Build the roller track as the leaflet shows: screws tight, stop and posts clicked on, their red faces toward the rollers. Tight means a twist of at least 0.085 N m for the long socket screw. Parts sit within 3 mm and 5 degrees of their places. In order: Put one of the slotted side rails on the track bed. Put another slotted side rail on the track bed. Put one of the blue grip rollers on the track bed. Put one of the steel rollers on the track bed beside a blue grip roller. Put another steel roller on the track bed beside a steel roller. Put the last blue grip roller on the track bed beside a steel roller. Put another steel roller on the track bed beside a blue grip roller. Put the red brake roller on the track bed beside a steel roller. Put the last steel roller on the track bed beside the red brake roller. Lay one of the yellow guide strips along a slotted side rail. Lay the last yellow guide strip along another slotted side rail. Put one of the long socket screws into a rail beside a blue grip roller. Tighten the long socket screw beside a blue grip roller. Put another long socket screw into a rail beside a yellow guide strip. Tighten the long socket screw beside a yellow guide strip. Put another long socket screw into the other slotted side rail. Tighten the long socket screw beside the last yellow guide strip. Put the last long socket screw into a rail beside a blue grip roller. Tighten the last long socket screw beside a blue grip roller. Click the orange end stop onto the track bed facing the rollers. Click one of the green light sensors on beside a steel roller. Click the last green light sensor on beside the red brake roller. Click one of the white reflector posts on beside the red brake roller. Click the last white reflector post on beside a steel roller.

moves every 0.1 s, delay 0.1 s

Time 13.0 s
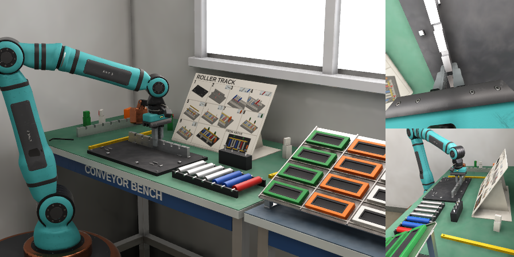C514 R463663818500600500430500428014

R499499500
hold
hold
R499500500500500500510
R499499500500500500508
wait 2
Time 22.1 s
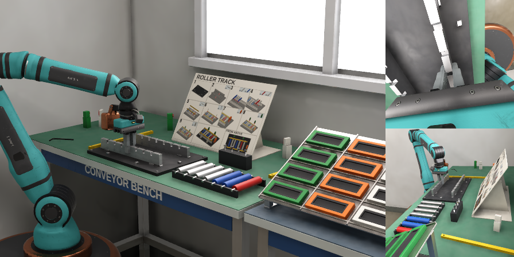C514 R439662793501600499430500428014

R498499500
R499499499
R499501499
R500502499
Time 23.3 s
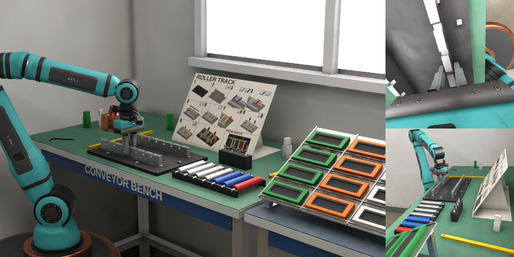C514 R438663793500600500430500428022

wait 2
R500487499
R500474499
R500465499
R499466500
R499476500
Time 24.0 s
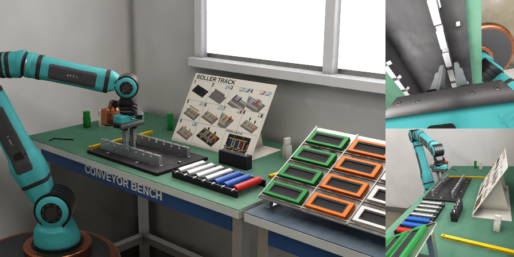C514 R438656793500600500430500428022

hold
hold
hold
B500499500
B499493500
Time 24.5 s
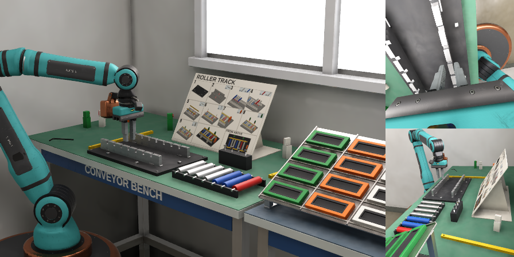C514 R438650793500600500430500428022

B498481500
B497466500
B496453500
B495443500
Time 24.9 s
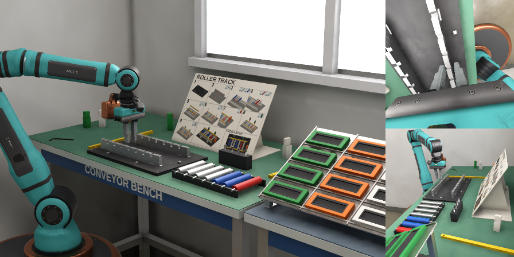C514 R441650787500600500430500428022

R500499499 B495437500
B495435500
B495436499
B495441499
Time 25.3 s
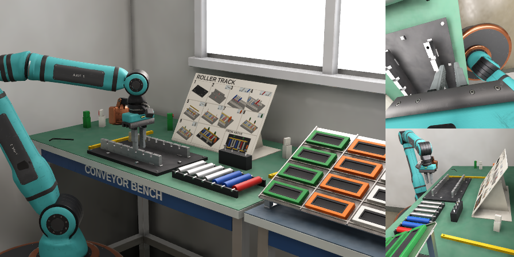C514 R451650764500600500430500428022

B495449500
B496461500
B498474500
hold
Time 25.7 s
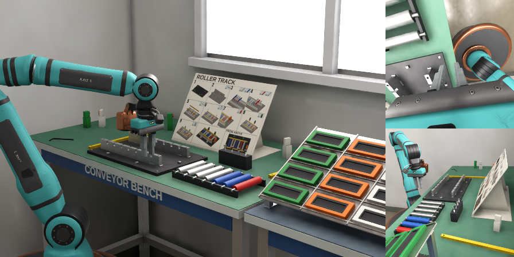C514 R460650744500600500430500428022

hold
hold
hold
hold
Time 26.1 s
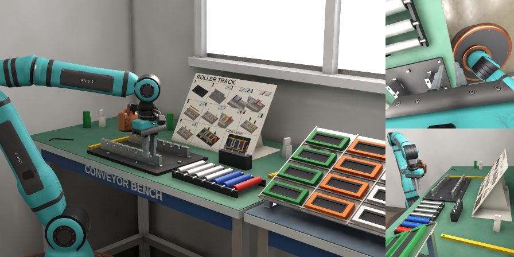C514 R461650743500600500430500428022

R513500496500505500500
R528500491500512500504
R549502485500528500500
R564502480500543500510
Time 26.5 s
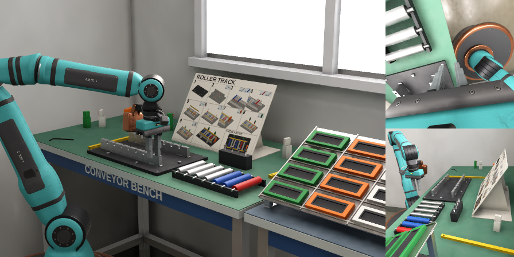C514 R466650741500600500425500434026

R573503477500555500500
R577503476500559500500
R578503476500561499500
R577503476500561499500
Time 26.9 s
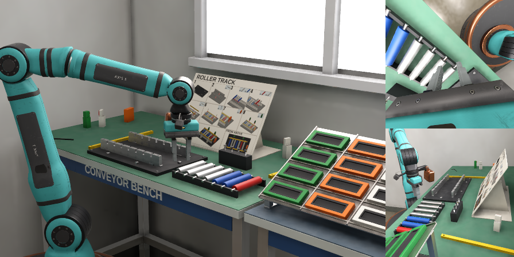C514 R491651734499600501400499491033

R576503476499560499500
R572504477499556499500
R559506482499541499500
R542507487500525499500
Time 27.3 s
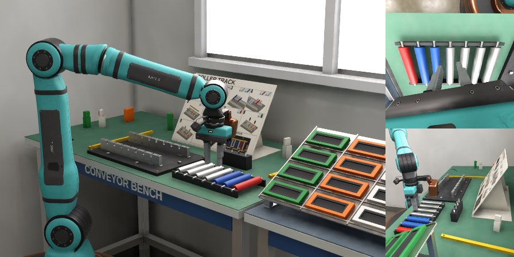C514 R514653727499600500414499551033

R522505493500511499500
R509502497
hold
hold
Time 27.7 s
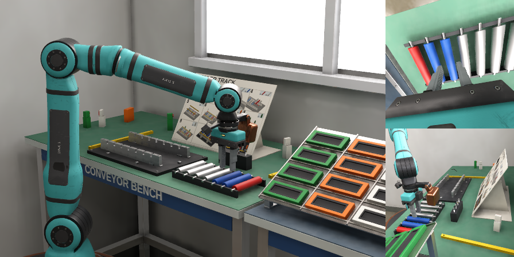C514 R526655724499600501428499570033

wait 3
R499498501
hold
hold
R498509502
R498519502
R498527502
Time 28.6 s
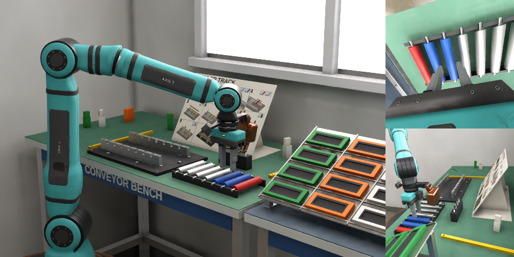C514 R526655724500600500428500569033

R499527501
R499519501
hold
hold
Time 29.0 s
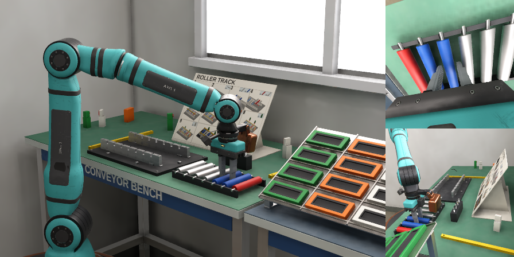C514 R526664725500600500428500569033

hold
R498498500500500500467
hold
hold
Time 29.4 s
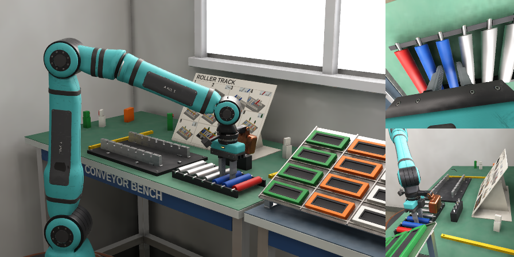C514 R525665725500600500428500569025

hold
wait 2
R499484501
R497468503
R490449510
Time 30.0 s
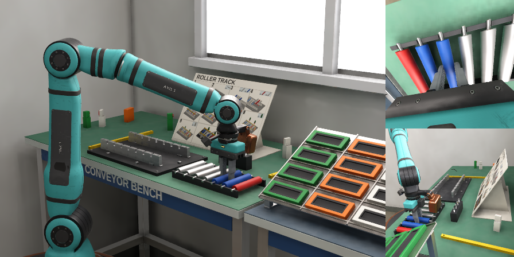C514 R525665725500600500428500569024

R481441520
R467448535
R456461548
R447480557
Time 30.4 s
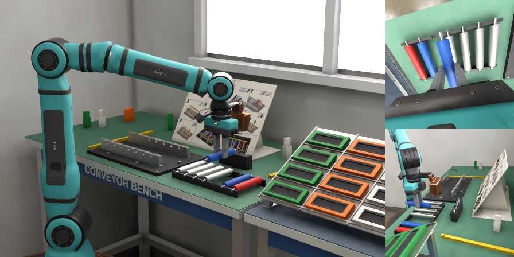C514 R518645732500600500428500569024

R443492561
R442500563
R441504563
R442505564501501500500
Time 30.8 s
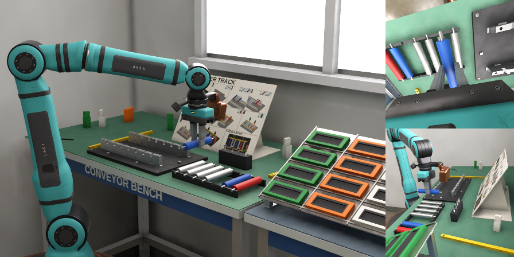C514 R499643753500600499428501569024

R442505563
R442505562
R443505561
R445505559
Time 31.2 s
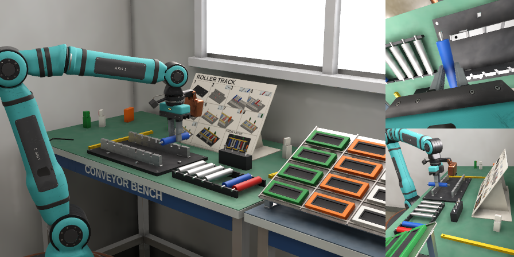C514 R479644774501600499428501570024

R447505557
R448505555
R449505555
R449504555
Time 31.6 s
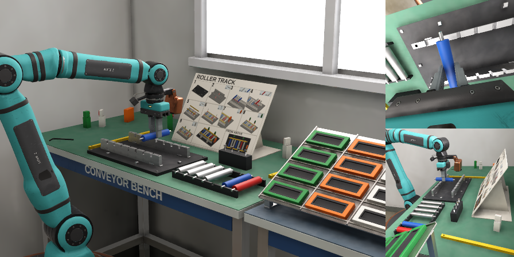C514 R461646793501600499428501570024

R449504555
R449505555
R449507556
R449508556
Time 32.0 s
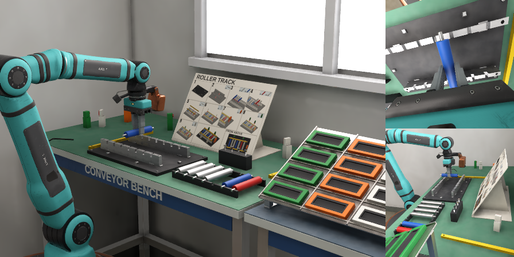C514 R443648811501600499428501570024

R456511548
R465512537
R479510521
R490505510
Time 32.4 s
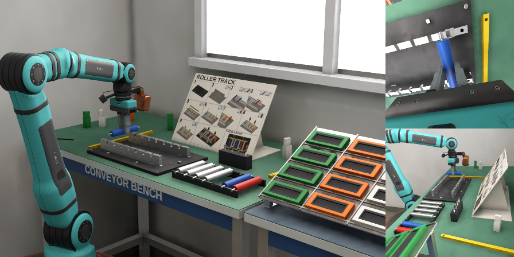C514 R430651825501600500428501570024

hold
hold
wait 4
R500500499
hold
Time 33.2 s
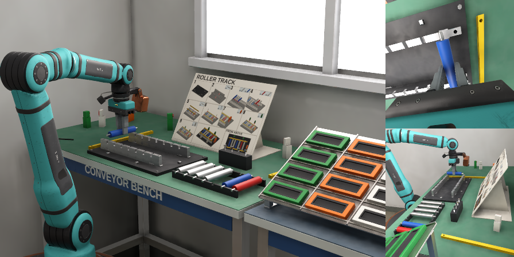C514 R428653828500600500428500570024

hold
R499499499
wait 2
R500503499
R500508499
R500511499
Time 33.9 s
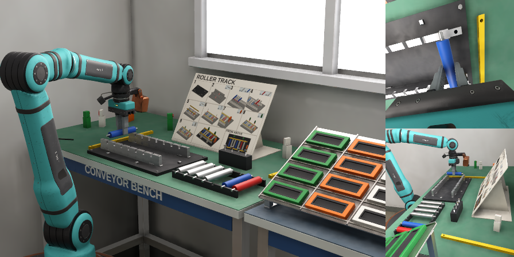C514 R428653828500600500428500570024

R499511499
R499508500
R499506500
hold
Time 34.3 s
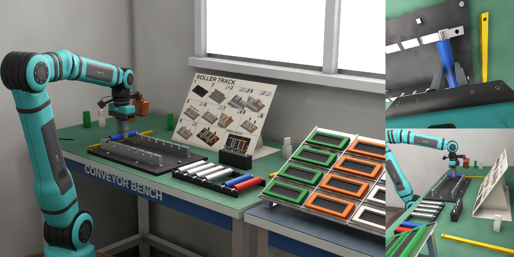C514 R428657828500600500428500570024

hold
R500501499
hold
hold
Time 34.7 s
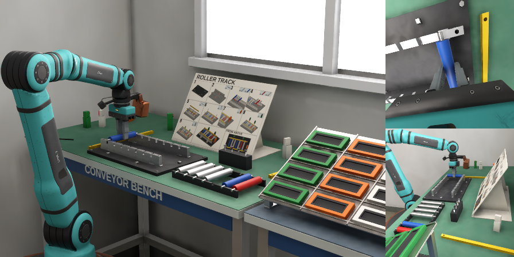C514 R428658828499600500428500570024

R500499499
hold
hold
R499500499
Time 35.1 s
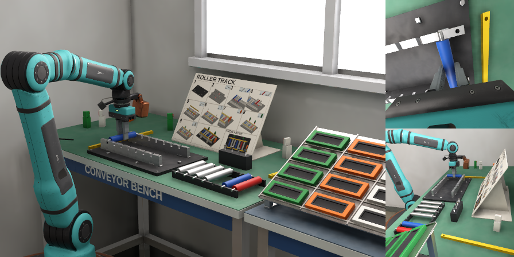C514 R428658828500600500428500570024

R499500499500500500500
hold
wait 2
R500501500
R499503500
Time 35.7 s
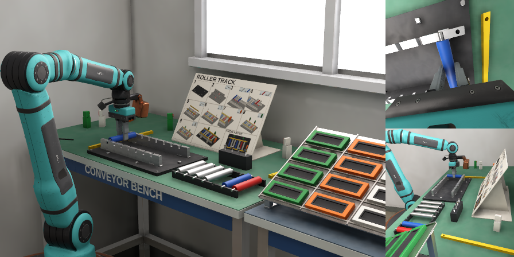C514 R428658828500600500428500570024

R499504500
R499502500500500500510
R500500499500500500509
hold
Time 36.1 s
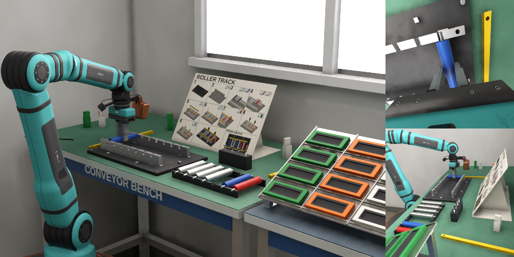C514 R428660828500600500428500570027

hold
R499499500
hold
hold
hold
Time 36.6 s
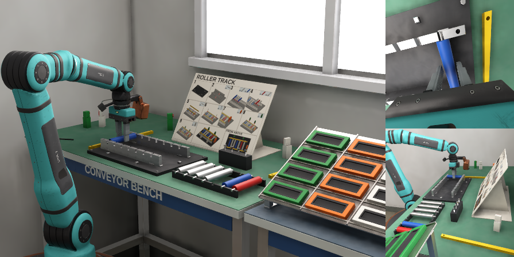C514 R428660828500600500428500570033

R499488499
R500476498
R504463494
R510459487
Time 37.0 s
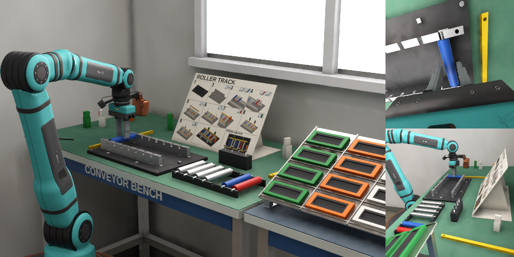C514 R428657828500600500428500570033

R522465474
R533476461
R542489450
R546499445
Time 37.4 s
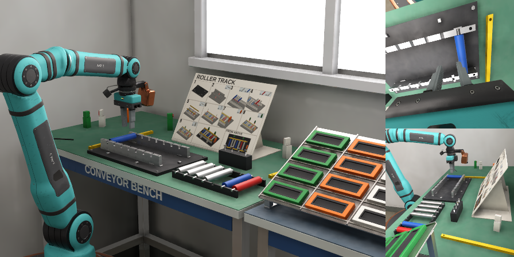C514 R435645821500600500428499570033

R547505444
R547507444
R548508444
R549508443
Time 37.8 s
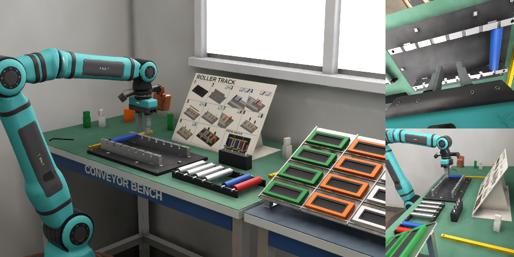C514 R453646800499600501428499570033

R549509443
R549508442
R549508442
R550508441
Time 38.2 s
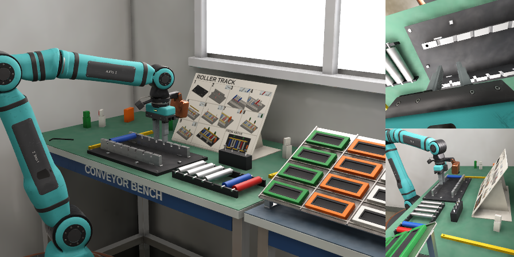C514 R470648782499600501428498570033

R551509441
R550510442
R544511448
R534512459
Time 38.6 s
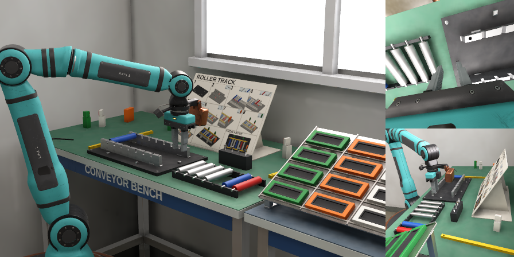C514 R488652762499600501428499570033

R521509473
R510506486
hold
hold
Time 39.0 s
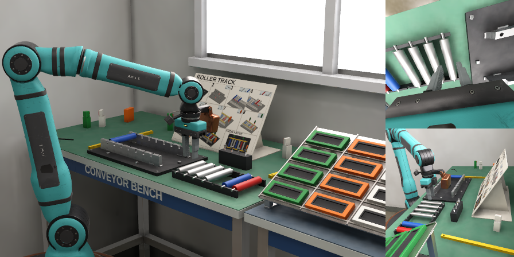C514 R495655754500600501428499570033

R500499500
hold
hold
R499510500
R499521500
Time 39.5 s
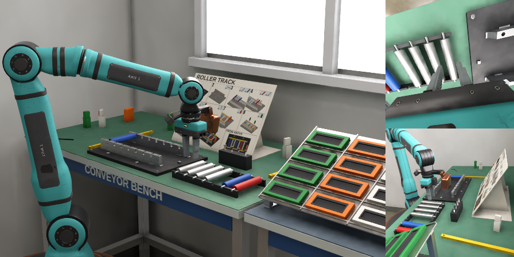C514 R495655754500600500428500570033

R499529500
R500527500
R499518500
hold
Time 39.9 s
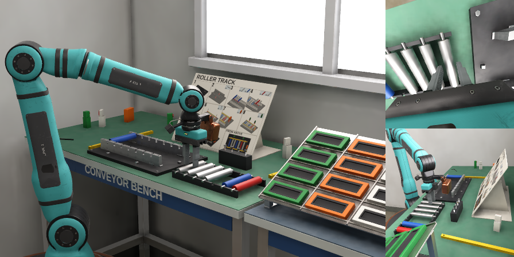C514 R496663754500600500428500570033

R499502500
hold
hold
R499499500500500499467
hold
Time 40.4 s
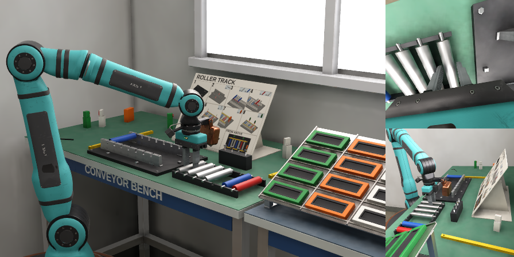C514 R496665754500600500428500570033

hold
hold
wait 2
R497486502
R493474507
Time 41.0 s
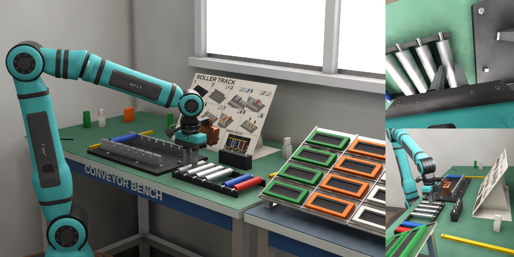C514 R495665754500600500428500570024

R480464522
R466464538
R454469552
R448474559
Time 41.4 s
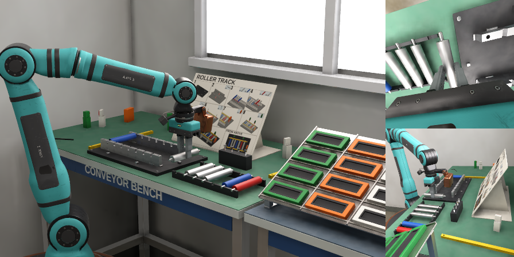C514 R488655762501600499428501570024

R446481561501500501500
R447485560
R448488558
R449490557
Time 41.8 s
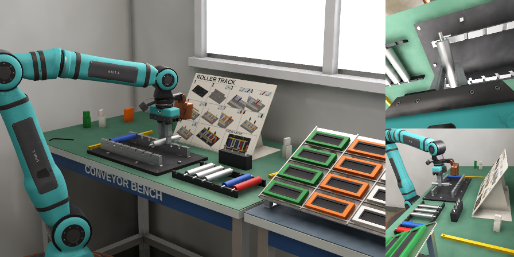C514 R470648782501600499428501570024

R450492556
R451495556
R451498555
R452502555
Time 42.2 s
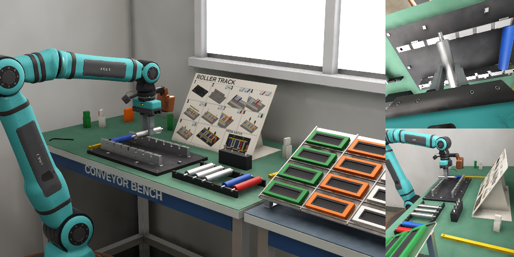C514 R453646801501600499428501570024

R453507553
R461514544
R472520531
R484517516
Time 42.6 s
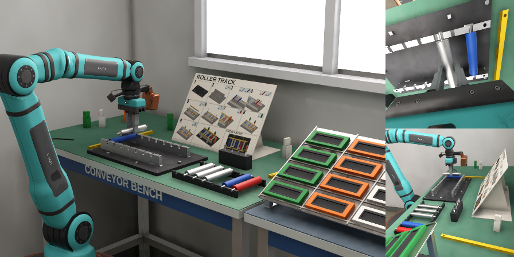C514 R438649818501600499428501570024

R493510507
hold
hold
hold
R499504500
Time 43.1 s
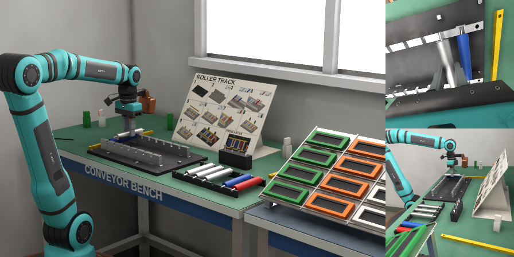C514 R435653820500600500428500570024

R500509500
R500512500
R500511499
R499508499
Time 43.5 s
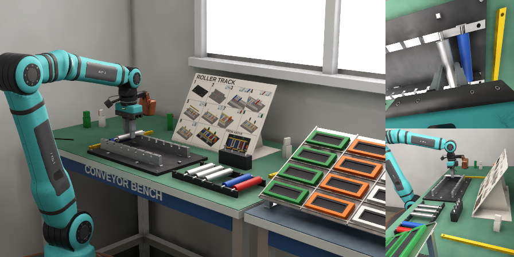C514 R436655821500600500428500570024

R499506499
hold
hold
hold
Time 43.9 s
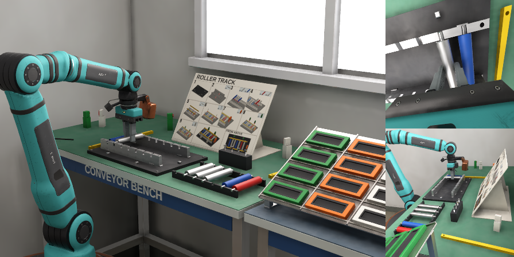C514 R436658820500600500428500570024

hold
R499502500
R499504500
R499504500
R499502499500500500510
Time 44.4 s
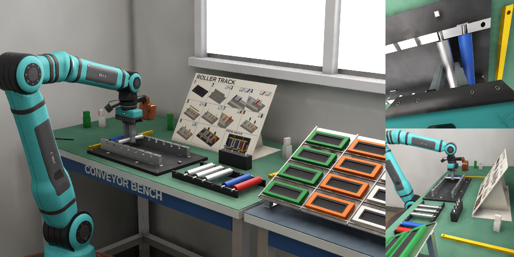C514 R436659821500600500428500570024

R499500499500500500509
hold
hold
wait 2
R500487499
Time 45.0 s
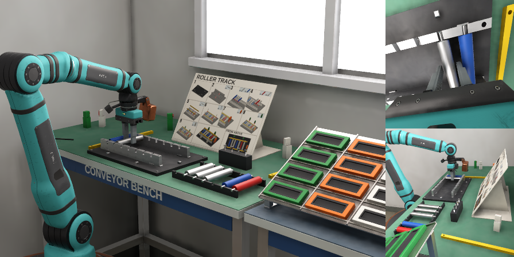C514 R436660821500600500428500570033

R501474497
R510465487
R521465475
R534473460
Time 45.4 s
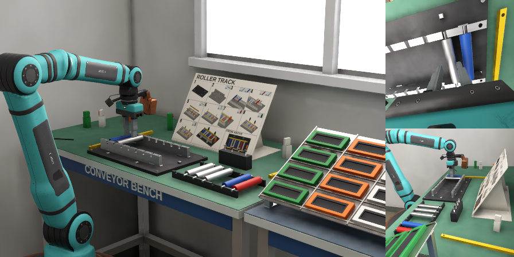C514 R437652818500600500428500570033

R542480451
R546487445
R547491444
R548494444
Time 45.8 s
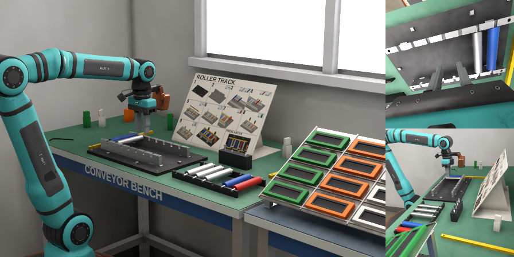C514 R452645803499600501428499570033

R549496443
R549498442
R550500441
R551502440
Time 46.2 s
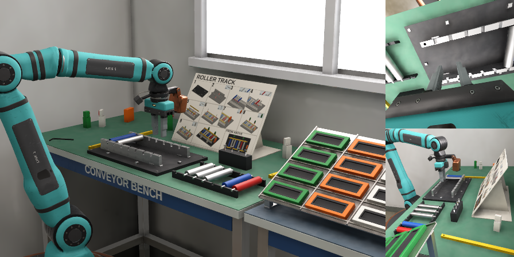C514 R469644784499600501428499570033

R553504438
R555506436
R555511435
R554516437
